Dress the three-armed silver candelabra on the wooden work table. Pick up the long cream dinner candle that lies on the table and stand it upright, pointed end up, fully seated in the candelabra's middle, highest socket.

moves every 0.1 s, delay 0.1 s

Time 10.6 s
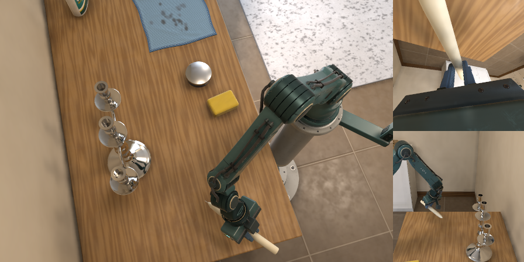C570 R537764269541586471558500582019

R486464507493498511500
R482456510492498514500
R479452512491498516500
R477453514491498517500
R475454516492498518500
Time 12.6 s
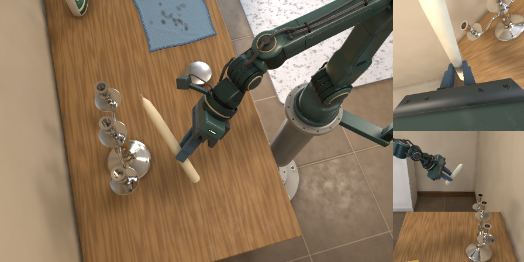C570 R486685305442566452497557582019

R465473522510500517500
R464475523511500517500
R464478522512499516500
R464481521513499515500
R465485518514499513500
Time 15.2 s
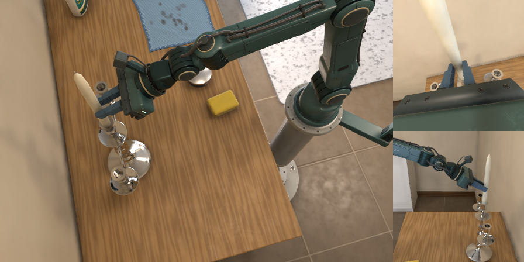C570 R442682329416550480477500597019

R500512500
R500510500
R500506500
hold
hold
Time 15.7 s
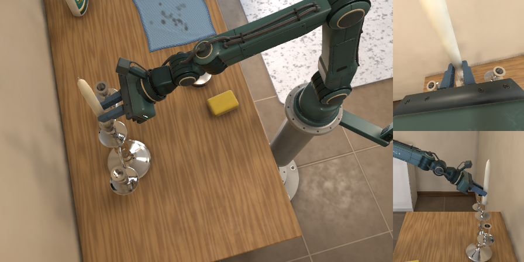C570 R442687328416550480477500597019

R500502500501500499523
hold
hold
hold
hold
R500501500
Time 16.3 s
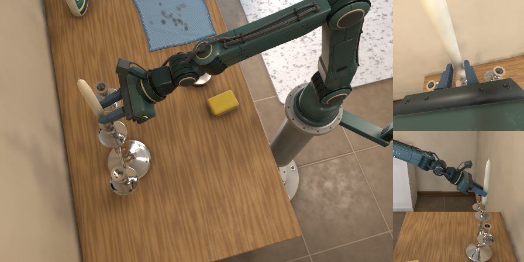C570 R442687328416550480477500597038

R505499501500500500507
R514495503
R526490506500500500520
R536486509
R542485510500500500506
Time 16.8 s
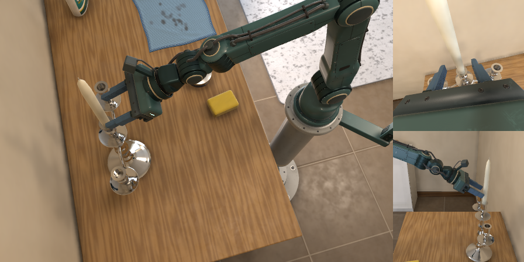C570 R447685330416551480477500597069

R541485510
R535488508
R526491506
R515495503
R507498502
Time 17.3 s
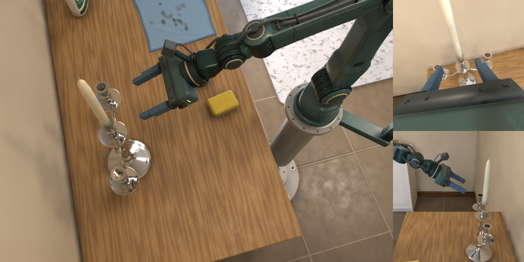C570 R466679334416550480477500597075

R502499501
R500500500
hold
hold
hold
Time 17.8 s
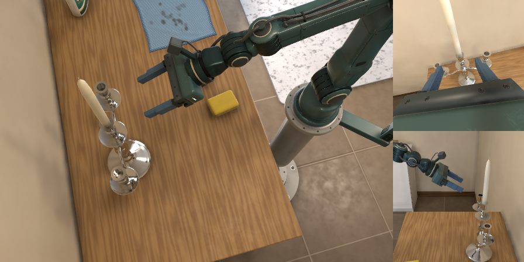C570 R467678334416551480477500597075

hold
hold
hold
hold
hold
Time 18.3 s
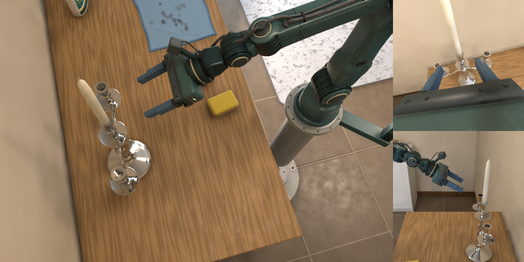C570 R467678334416551480477500597075

done
